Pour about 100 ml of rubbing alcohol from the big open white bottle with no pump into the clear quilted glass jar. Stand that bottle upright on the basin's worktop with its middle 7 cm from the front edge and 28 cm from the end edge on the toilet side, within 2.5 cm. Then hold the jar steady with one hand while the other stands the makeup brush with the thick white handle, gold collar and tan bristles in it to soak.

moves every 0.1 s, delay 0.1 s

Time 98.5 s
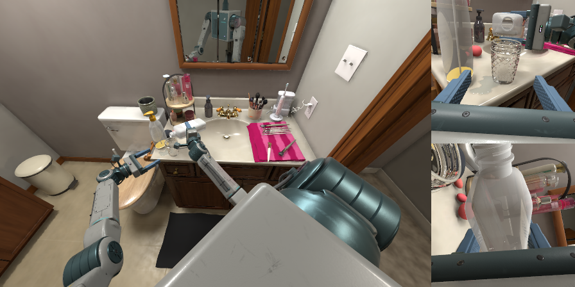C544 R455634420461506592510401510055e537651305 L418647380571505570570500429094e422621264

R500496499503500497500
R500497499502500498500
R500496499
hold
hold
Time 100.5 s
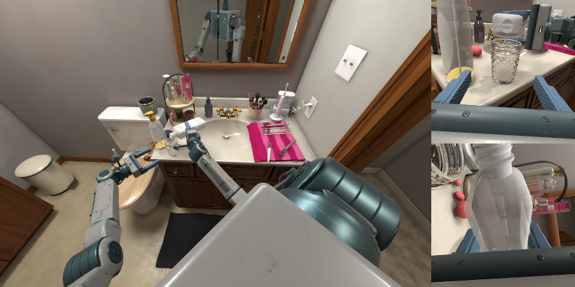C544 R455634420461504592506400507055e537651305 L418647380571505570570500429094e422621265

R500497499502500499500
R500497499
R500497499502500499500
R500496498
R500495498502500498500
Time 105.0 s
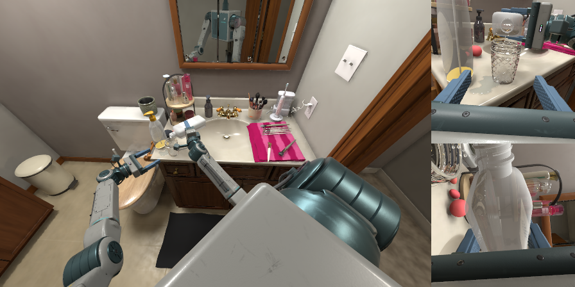C544 R455632420462501592501400502055e537651305 L418647380571505570570500429094e422621264

hold
hold
hold
hold
hold
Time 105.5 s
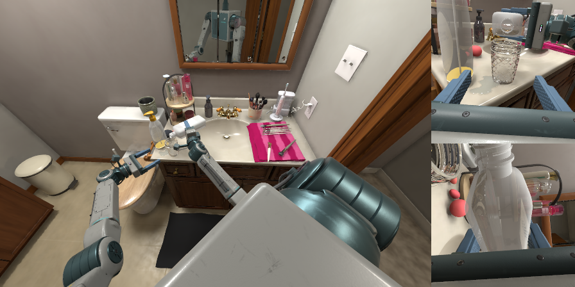C544 R455632420462501592501400502055e537651305 L418647380571505570570500429094e422621264

hold
hold
hold
hold
hold
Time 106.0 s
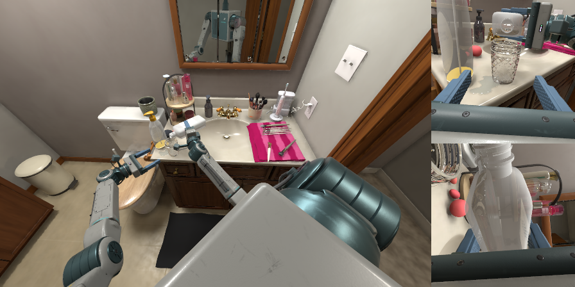C544 R455632420462501592501400502055e537651305 L418647380571505570570500429094e422621264

hold
hold
hold
hold
hold
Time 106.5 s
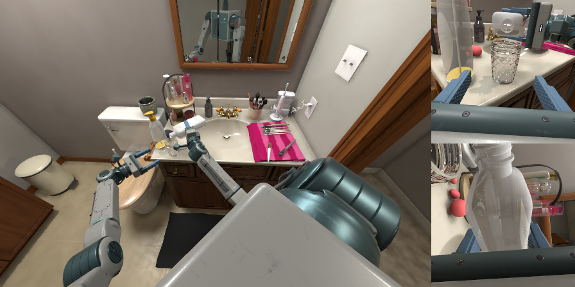C544 R455632420462501592501400502055e537651305 L418647380571505570570500429094e422621264

hold
hold
hold
hold
hold
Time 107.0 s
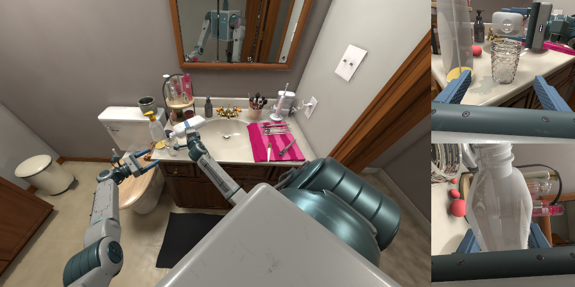C544 R455632420462501592501400502055e537651305 L418647380571505570570500429094e422621264

hold
hold
hold
hold
hold
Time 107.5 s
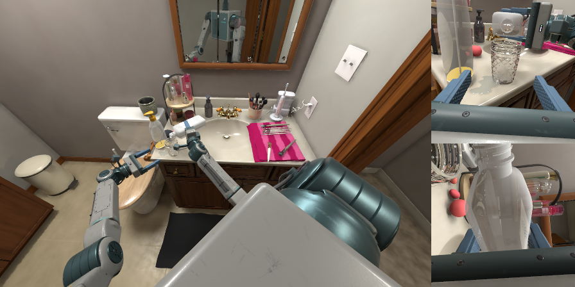C544 R455632420462501592501400502055e537651305 L418647380571505570570500429094e422621265

hold
hold
hold
hold
hold
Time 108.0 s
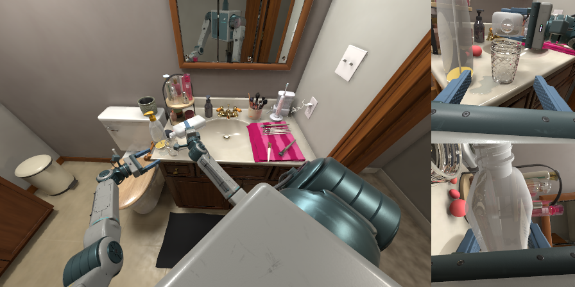C544 R455632420462501592501400502055e537651305 L418647380571505570570500429094e422621265

hold
hold
hold
hold
hold
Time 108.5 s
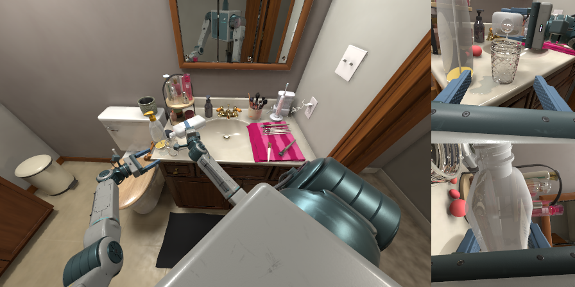C544 R455632420462501592501400502055e537651305 L418647380571505570570500429094e422621265

hold
hold
hold
hold
hold
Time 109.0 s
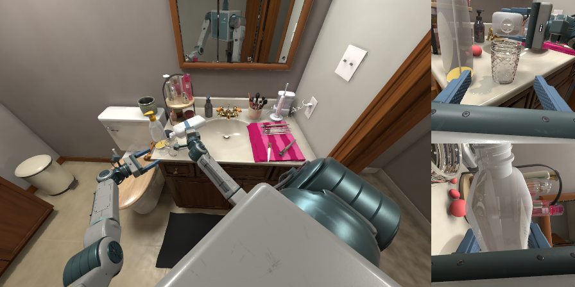C544 R455632420462501592501400502055e537651305 L418647380571505570570500429094e422621265

hold
hold
hold
hold
hold
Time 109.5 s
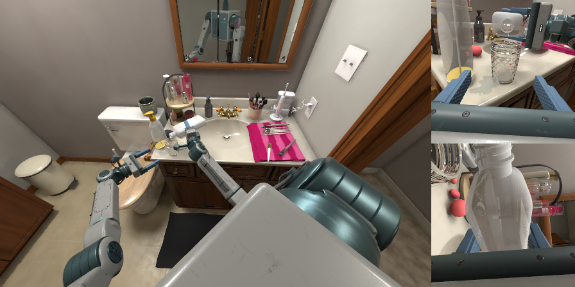C544 R455632420462501592501400502055e537651305 L418647380571505570570500429094e422621265

hold
hold
hold
hold
hold
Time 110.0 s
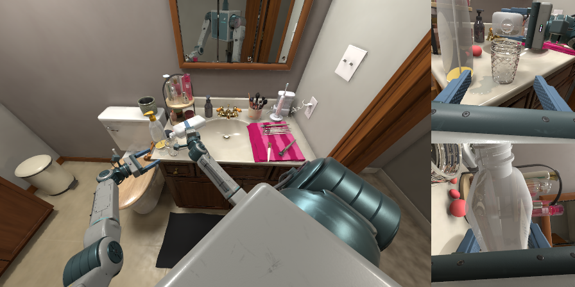C544 R455632420462501592501400502055e537651305 L418647380571505570570500429094e422621265

hold
hold
hold
hold
hold
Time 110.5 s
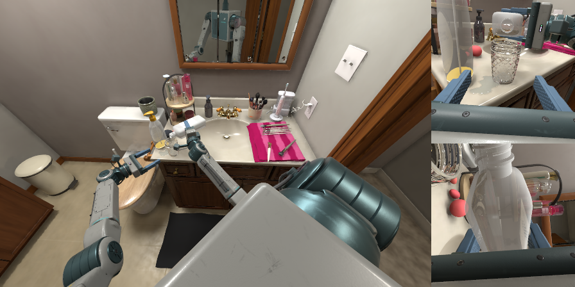C544 R455632420462501592501400502055e537651305 L418647380571505570570500429094e422621265

hold
hold
hold
hold
hold
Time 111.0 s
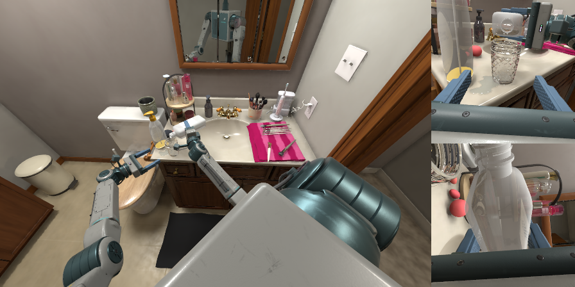C544 R455632420462501592501400502055e537651305 L418647380571505570570500429094e422621265

hold
hold
hold
hold
hold
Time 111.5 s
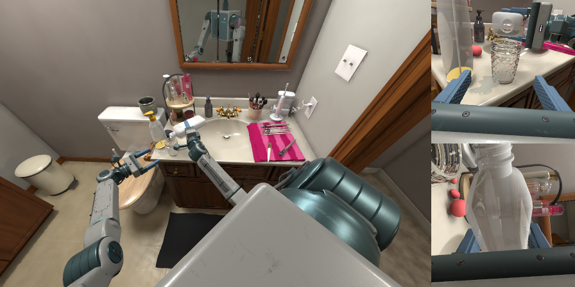C544 R455632420462501592501400502055e537651305 L418647380571505570570500429094e422621265

hold
hold
hold
hold
hold
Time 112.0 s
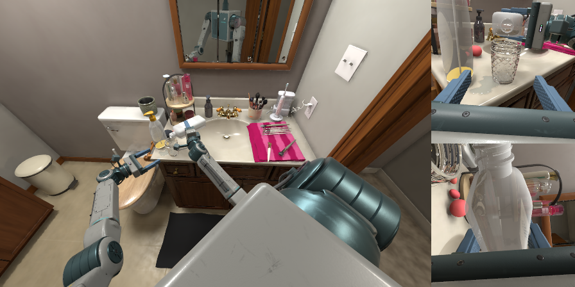C544 R455632420462501592501400502055e537651305 L418647380571505570570500429094e422621265

hold
hold
hold
hold
hold
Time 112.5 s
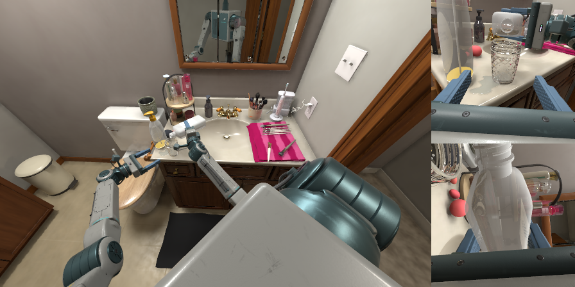C544 R455632420462501592501400502055e537651305 L418647380571505570570500429094e422621265

hold
hold
hold
hold
hold
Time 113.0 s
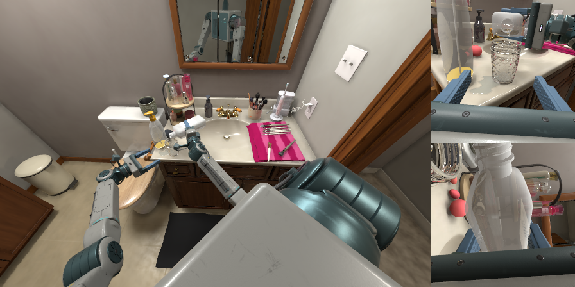C544 R455632420462501592501400502055e537651305 L418647380571505570570500429094e422621265

hold
hold
hold
R500497498501500499500
hold
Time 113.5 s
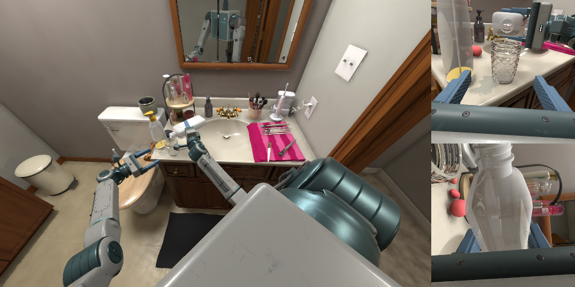C544 R455632420462501592501400502055e537651305 L418647380571505570570500429094e422621265

R500496498
R500496499501500499500
R500496499
R500496499502500499500
R500496498
